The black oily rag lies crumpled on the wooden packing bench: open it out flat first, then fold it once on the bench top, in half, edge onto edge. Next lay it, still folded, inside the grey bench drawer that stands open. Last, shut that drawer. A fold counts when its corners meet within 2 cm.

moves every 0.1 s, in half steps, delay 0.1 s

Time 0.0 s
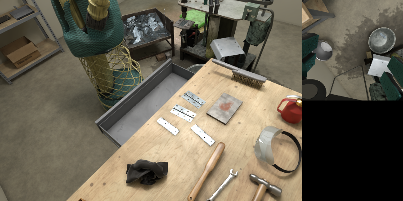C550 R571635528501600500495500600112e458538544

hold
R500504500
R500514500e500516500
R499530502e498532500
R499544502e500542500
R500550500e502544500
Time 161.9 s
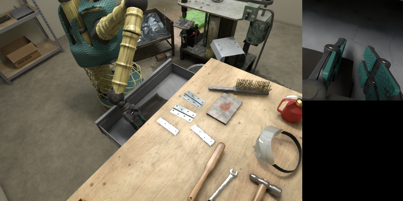C550 R466718385555572457434505425034e470600496

R499504502500500500483
hold
R502498500500500500492
hold
R499500502500500500495
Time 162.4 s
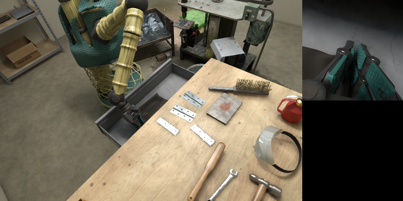C550 R466719385554572457434505425008e471600495

hold
hold
R500498500
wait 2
R500494502500500500509
R500490502500500500517
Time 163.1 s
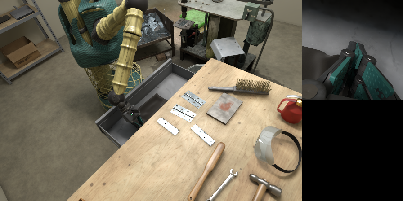C550 R466719385554572457434505425000e471601495

R500488502
R500488502500500500505
R500490502
R500492502500500500505e494492501
R500492502
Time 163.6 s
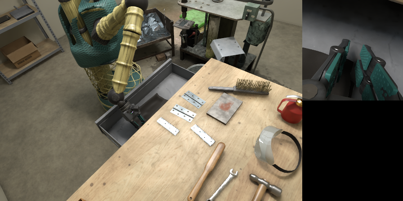C550 R466717386554572457434505425025e471599496

R499492502500500500504
R501492504
R501494504
hold
hold
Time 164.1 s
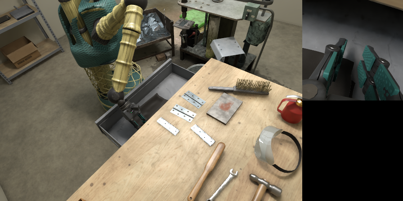C550 R466715386554572457434505425032e470598497

R500498500
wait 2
R499502502
R500508502498500499500
R500510502
R500510500
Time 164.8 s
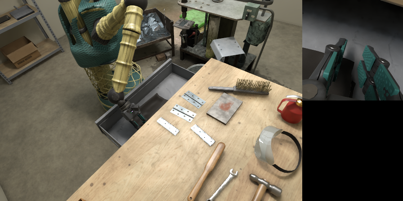C550 R466717386555571456434505425032e470599497

R500510500
R499510502
R499510502
R500510502
R500498502
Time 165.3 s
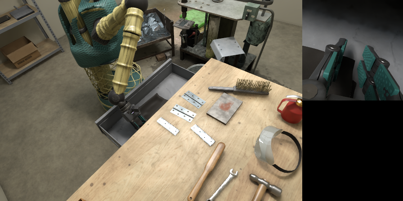C550 R466719386555571456434504425032e471600495

hold
hold
hold
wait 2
R500500500
R500502500500500500492
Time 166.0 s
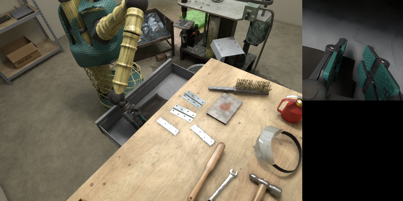C550 R466719386555571456434505425032e471600496

R499504502
R499504502500500500485
R500504502
R504502499502500500492
R502502500
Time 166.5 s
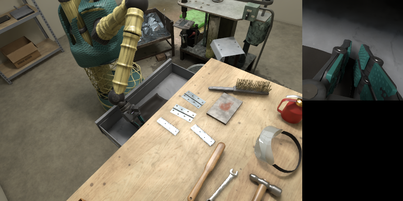C550 R466719386555572456434505425007e471600495

R499502502500500500495
hold
R500502500
hold
hold
R497488503
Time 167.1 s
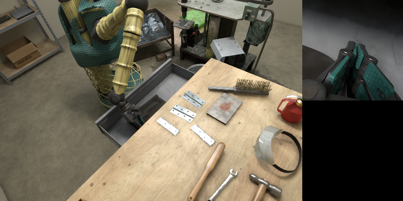C550 R466719386555572456434505425002e471600495

R492474508
R485464516500500502500
R478462521503500505500
R469476526504500509500
R463492527507500511500
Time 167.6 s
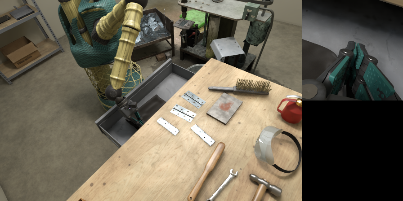C550 R462712390552574457434504425002e471596500

R466506522507500511500
R473512515504500509500e500500500
R484514502e498504492
R496514493
R501510494
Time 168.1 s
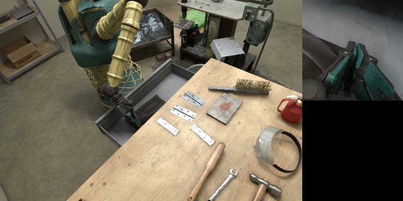C550 R455715393547579460433502425002e472596501

hold
hold
R500498502
hold
hold
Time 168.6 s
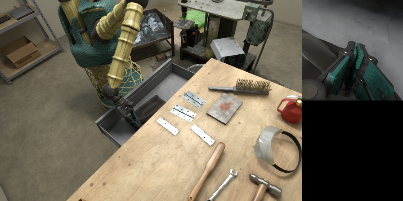C550 R455716392547579460433502425002e472597500

R500500500
hold
hold
R499486504503502503500
R496470507506502507500
R493454512507500511500
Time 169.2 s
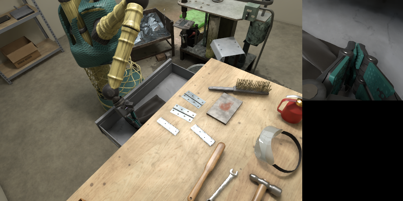C550 R455714392545580461433502426002e473596503

R490444517509500514500
R487438522512500516500
R481436525512500516500
R474436529511500514500
R470436532511500512500
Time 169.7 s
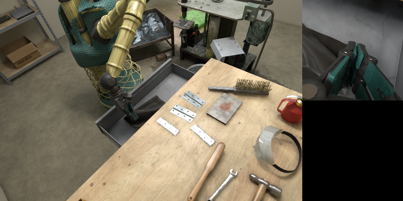C550 R451699398534588468433500426002e477593514

R468438532511500512500
R468442532511500512500
R466458532513500513500
R465476533518500516500
R464494531519500518500
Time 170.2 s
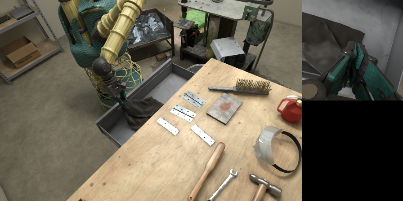C550 R442685407523595478432500426002e480592521

R469506528517500519500
R476510520514500515500
R482514512511498510500
R491520504
R498520499502500501500
